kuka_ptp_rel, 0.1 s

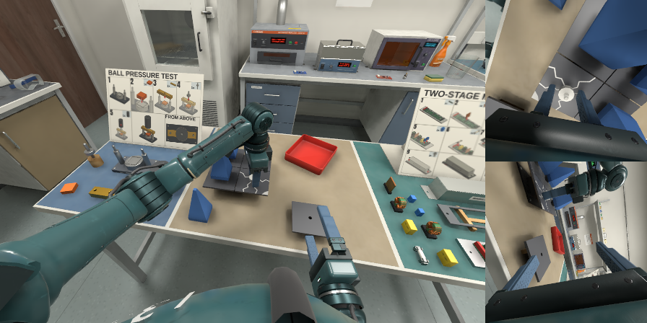R joints 0 43 -64 134 -68 -62 -5, 363 -106 109, 98 17 -4, 4 0 100, 110. L joints 57 8 -49 74 46 -108 156, 527 58 71, 0 0 -100, 94 34 0, 41. Torso joints 400. Base. Camera 111 15 515, 73 14 -67, 18 -98 0

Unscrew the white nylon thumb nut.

L: PTP_REL {A1 0.66, A2 0.57, A3 -1.27, A4 0.02, A5 1.37, A6 0.67, A7 -8.60}
